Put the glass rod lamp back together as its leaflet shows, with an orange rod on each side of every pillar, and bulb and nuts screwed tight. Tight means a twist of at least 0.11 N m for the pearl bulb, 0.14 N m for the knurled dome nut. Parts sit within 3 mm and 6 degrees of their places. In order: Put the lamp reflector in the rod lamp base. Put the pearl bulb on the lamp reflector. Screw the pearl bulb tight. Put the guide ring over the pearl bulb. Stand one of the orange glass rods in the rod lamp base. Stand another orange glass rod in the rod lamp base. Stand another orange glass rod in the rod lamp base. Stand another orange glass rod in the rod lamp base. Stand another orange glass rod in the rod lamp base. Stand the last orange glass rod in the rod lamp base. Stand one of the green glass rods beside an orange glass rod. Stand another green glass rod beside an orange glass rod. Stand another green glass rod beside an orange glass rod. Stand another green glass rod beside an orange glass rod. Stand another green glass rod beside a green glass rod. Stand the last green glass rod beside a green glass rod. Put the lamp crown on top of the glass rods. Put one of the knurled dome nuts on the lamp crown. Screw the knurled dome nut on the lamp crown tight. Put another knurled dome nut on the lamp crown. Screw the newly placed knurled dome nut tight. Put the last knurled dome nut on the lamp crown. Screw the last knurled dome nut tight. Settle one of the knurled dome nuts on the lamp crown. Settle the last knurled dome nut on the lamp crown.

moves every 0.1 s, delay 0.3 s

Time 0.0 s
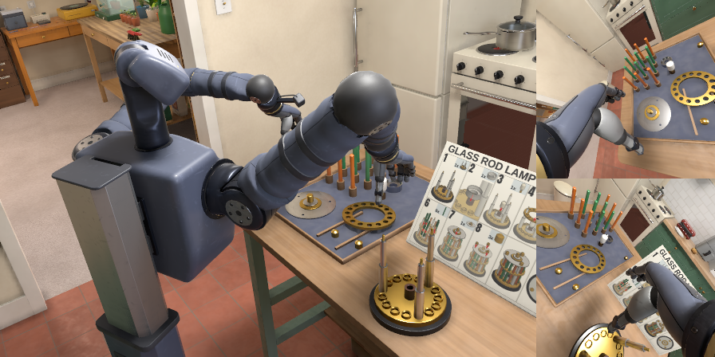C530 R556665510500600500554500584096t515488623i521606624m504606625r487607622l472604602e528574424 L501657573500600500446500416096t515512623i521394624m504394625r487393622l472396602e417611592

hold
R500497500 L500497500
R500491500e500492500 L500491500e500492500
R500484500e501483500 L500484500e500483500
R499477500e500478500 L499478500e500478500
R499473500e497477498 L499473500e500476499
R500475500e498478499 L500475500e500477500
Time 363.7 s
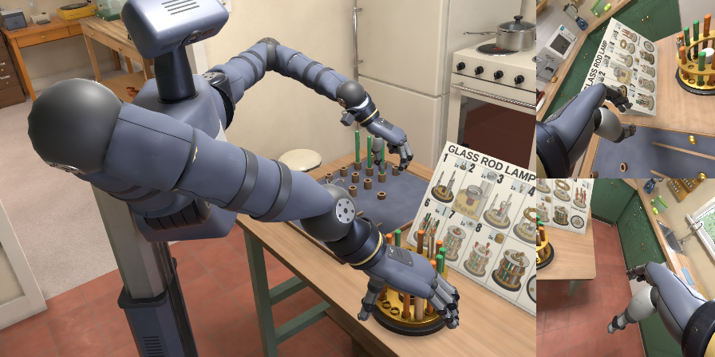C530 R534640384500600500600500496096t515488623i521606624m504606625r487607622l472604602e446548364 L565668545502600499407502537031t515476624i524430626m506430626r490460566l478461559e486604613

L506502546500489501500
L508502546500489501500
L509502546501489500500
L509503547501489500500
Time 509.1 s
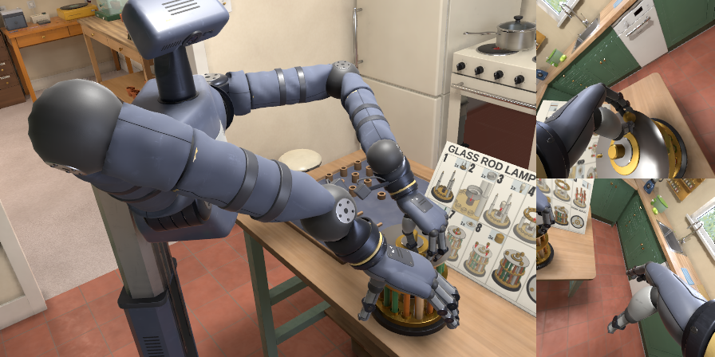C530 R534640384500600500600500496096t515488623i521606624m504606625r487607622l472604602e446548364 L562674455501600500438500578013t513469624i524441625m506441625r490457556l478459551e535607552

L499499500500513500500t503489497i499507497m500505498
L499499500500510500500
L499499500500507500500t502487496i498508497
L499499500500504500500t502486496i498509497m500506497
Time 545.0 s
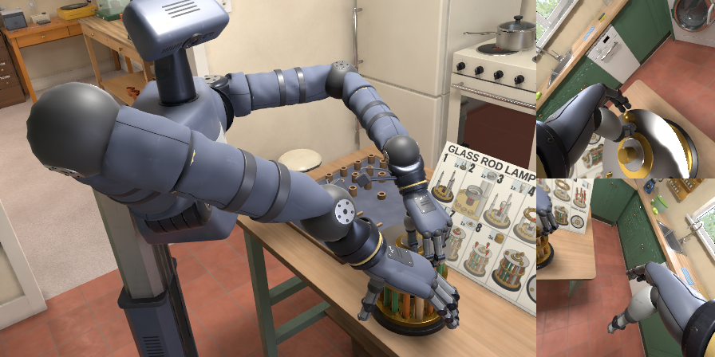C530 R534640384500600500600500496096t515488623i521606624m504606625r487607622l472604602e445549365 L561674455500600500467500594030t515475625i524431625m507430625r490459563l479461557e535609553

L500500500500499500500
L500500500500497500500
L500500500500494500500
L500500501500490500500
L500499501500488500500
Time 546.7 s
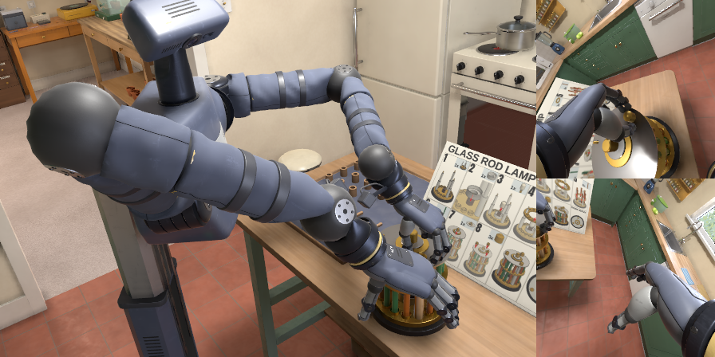C530 R534640384500600500600500496096t515488623i521606624m504606625r487607622l472604602e445549365 L562674455500600500412500547029t515475625i524431625m506431625r490460566l478461559e536610547

L499500500500483500500
L500499500501482500500
L500499500501482500500
L500500500500483500500
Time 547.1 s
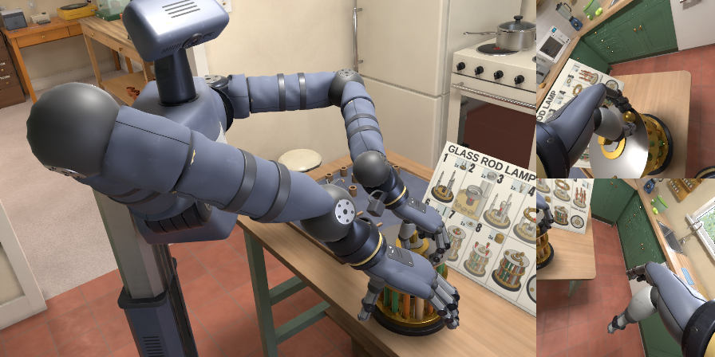C530 R534640384500600500600500496096t515488623i521606624m504606625r487607622l472604602e445549365 L561674455500600499402500522029t515475625i524431625m506431625r490460566l478461559e536611541

L500500500500483500500
L500500500500482500500
L499500500500482500500
L499500500501482500500
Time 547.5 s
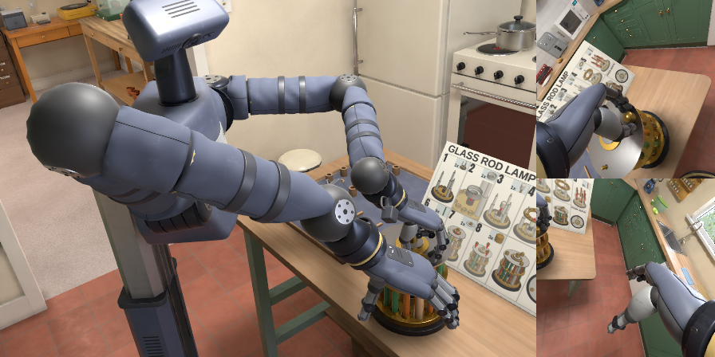C530 R534640384500600500600500496096t515488623i521606624m504606625r487607622l472604602e445549365 L562674455500600500400500495029t515475625i524431625m506431625r490460566l478461559e536612534

L500500500501483500500
L500500500500483500500
L500500500500482500500
L500500501500482500500
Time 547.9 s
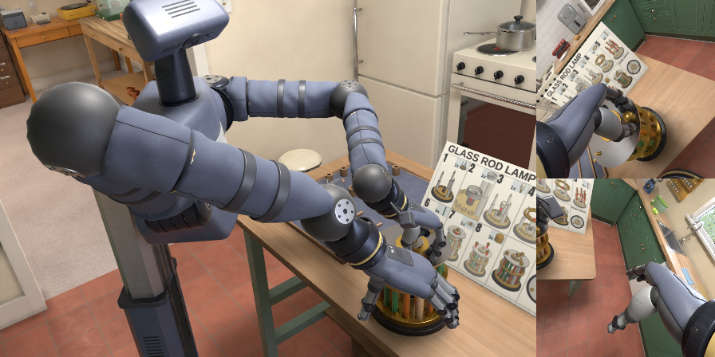C530 R534640384500600500600500496096t515488623i521606624m504606625r487607622l472604602e445549365 L561674455500600500404500472029t515475625i524431625m506431625r490460566l478461559e536613529

L500500501500483500500
L500500500501483500500
L500500500501482500500e495508485
L500500500500482500500
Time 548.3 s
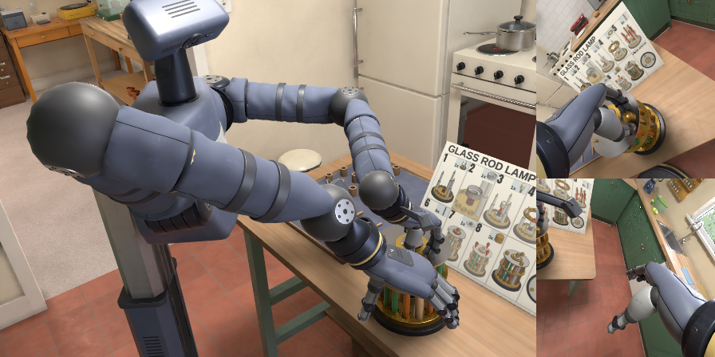C530 R534640384500600500600500496096t515488623i521606624m504606625r487607622l472604602e445549365 L561674455500600499417500445029t515475625i524431625m506431625r490460566l478461559e535615521

L500500500500483500500
L500500501500486500500
L500500501500488500500
L500500500500490499500
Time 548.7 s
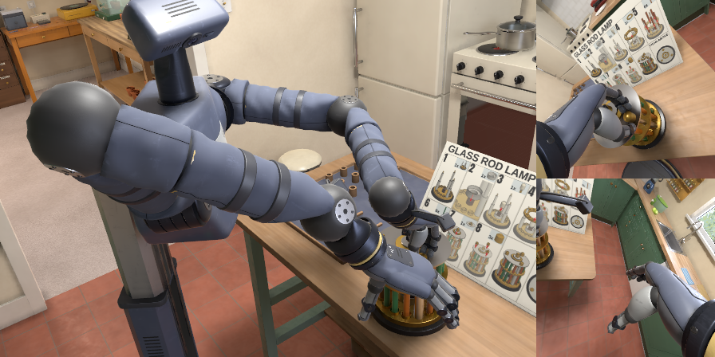C530 R534640384500600500600500496096t515488623i521606624m504606625r487607622l472604602e446548365 L561674455500600500435500424029t515475625i524431625m506431625r490460566l478461559e533618514

L500500500500493500500
L500500500500496500500
hold
hold
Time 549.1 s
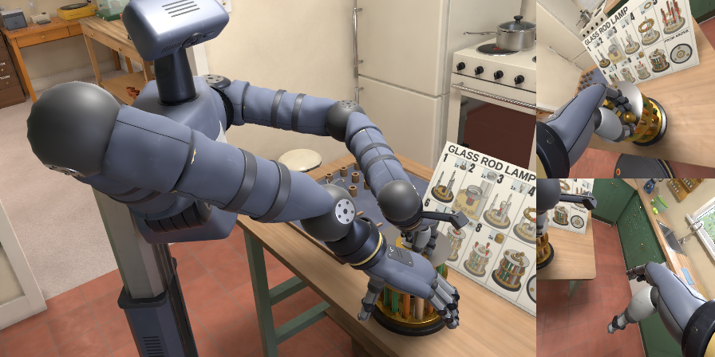C530 R534640384500600500600500496096t515488623i521606624m504606625r487607622l472604602e446548365 L561674455500600500447500415029t515475625i524431625m506431625r490460566l478461559e532619511

hold
Lt500494500i500505500m500505500
hold
Lt500494500i500505500m500505500
Lt500499500i500505500m500505500
L500500501i500505500m500505500
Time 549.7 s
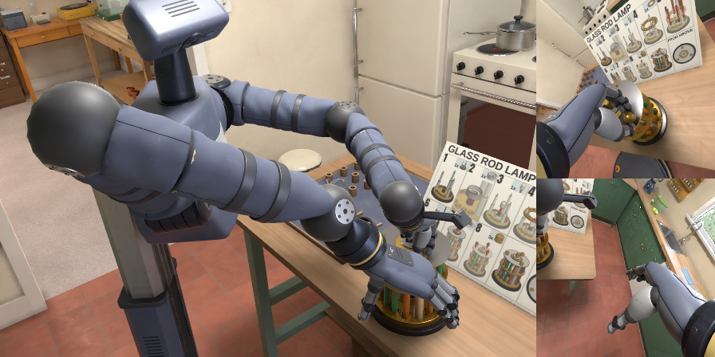C530 R534640384500600500600500496096t515488623i521606624m504606625r487607622l472604602e446548365 L561674455500600500448500415024t515473625i524434625m506433625r490460566l478461559e532619511

Li500505500m500505500
Li500506500m500501500
Lt501492498i499502499m500502499
Lt502483495i499505498m499506497r500500498l500500498
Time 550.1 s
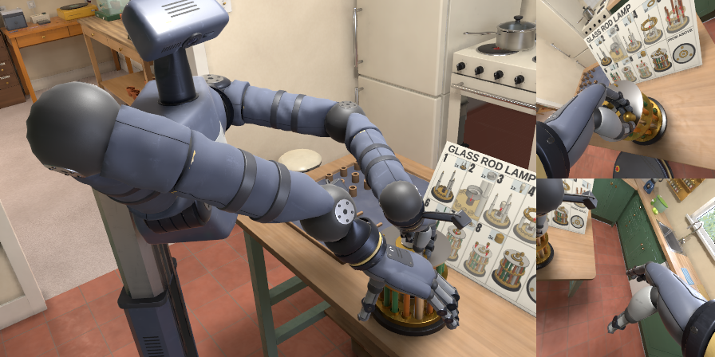C530 R534640384500600500600500496096t515488623i521606624m504606625r487607622l472604602e446548365 L561674455500600500448500415017t515471625i524439626m506439626r490460566l478461559e532619511

Lt502477492i498508496m499509495r500500497l501500497
Lt501482495i499507497m499507497
Li498508497m500507497r500500497l501499497
Lt501483495r500500497
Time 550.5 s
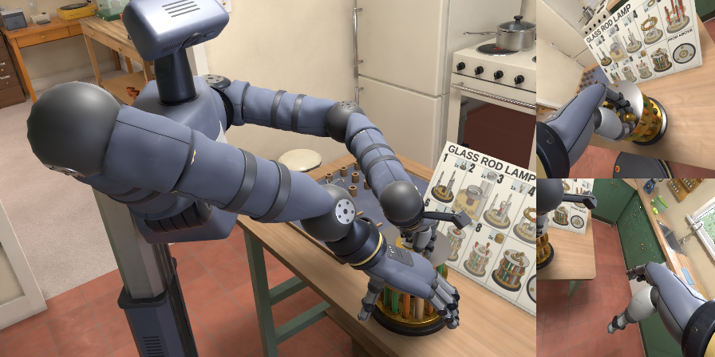C530 R534640384500600500600500496096t515488623i521606624m504606625r487607622l472604602e446548365 L561674455500600500448500415014t515469624i524441625m506440625r490460564l479461558e532619511

Lt501482494m500507497l500500498
Lr500500497l500500498
L500499501500501500500t501481494i499509497m500508497l500500498
L500500501500503500500r500499497l500499498
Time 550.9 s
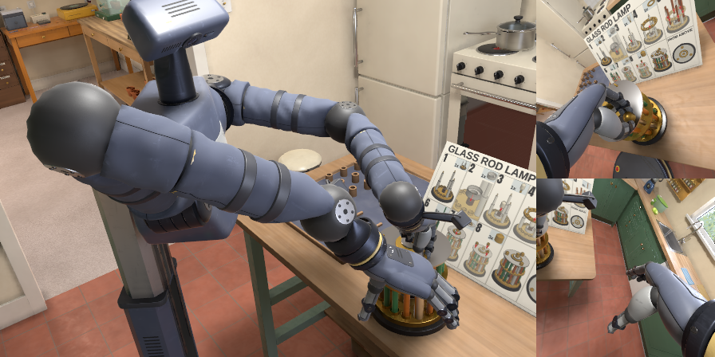C530 R534640384500600500600500496096t515488623i521606624m504606625r487607622l472604602e446548365 L561674455500600500448500415013t515469624i523441625m506440625r490460561l479460555e532619511

L500500501500506500500t501480494l500499498
L500500501500508500500i498509497r500499498
L500500501500510500500t501480493m499509496r500499498
L500499501500512500500t501478492i498510496l500499499
L500499501500514500500t502477492i498511496m499510496r499499499
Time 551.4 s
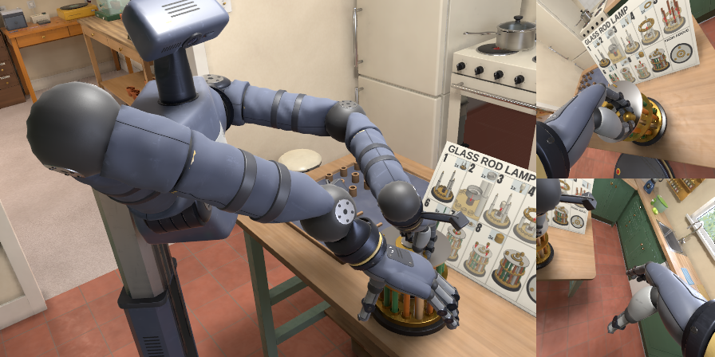C530 R534640384500600500600500496096t515488623i521606624m504606625r487607622l472604602e446548365 L561674455500600500442500418013t515469624i524441625m506440625r490459558l479459552e532618513

L500499500500514500500r499498499
L500499500500515500500
L500499500500515500500
L500498500500515500500e504498513
